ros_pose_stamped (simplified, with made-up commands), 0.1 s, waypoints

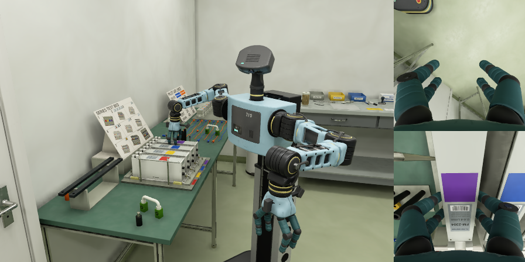R 214 -500 118, 3 -2 -100, 74 68 1, 51, tips 18 -33 130, 19 34 131, -19 34 131, -19 -33 131. L 470 535 202, 3 0 -100, 1 100 0, 69, tips 19 42 131, 19 -43 131, -19 -43 131, -19 42 131. Base. Camera 1026 1019 725, -51 -81 -30, -84 54 -1
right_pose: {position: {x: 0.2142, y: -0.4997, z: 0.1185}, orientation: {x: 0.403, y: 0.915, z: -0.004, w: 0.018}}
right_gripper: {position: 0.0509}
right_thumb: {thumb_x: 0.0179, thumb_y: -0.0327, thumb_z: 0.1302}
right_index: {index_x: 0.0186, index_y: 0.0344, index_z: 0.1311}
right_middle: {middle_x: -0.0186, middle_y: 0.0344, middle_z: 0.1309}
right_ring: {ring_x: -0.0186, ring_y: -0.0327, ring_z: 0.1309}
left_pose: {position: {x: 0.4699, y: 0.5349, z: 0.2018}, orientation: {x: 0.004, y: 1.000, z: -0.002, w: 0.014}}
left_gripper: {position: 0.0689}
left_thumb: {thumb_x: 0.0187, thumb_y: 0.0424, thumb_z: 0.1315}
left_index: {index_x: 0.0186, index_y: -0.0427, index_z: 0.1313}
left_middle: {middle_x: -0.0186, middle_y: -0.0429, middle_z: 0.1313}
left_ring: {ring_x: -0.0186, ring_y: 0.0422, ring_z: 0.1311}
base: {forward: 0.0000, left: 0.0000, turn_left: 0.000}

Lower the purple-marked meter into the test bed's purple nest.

right_pose: {position: {x: 0.2150, y: -0.4985, z: 0.1282}, orientation: {x: 0.403, y: 0.915, z: -0.005, w: 0.019}}
right_gripper: {position: 0.0460}
right_thumb: {thumb_x: 0.0179, thumb_y: -0.0333, thumb_z: 0.1302}
right_index: {index_x: 0.0186, index_y: 0.0359, index_z: 0.1311}
right_middle: {middle_x: -0.0186, middle_y: 0.0350, middle_z: 0.1309}
right_ring: {ring_x: -0.0186, ring_y: -0.0343, ring_z: 0.1309}
left_pose: {position: {x: 0.4698, y: 0.5354, z: 0.2017}, orientation: {x: -0.001, y: 1.000, z: -0.002, w: 0.013}}
left_gripper: {position: 0.0695}
left_thumb: {thumb_x: 0.0186, thumb_y: 0.0432, thumb_z: 0.1305}
left_index: {index_x: 0.0186, index_y: -0.0428, index_z: 0.1312}
left_middle: {middle_x: -0.0186, middle_y: -0.0432, middle_z: 0.1313}
left_ring: {ring_x: -0.0186, ring_y: 0.0424, ring_z: 0.1311}
base: {forward: 0.0006, left: 0.0006, turn_left: 0.000}
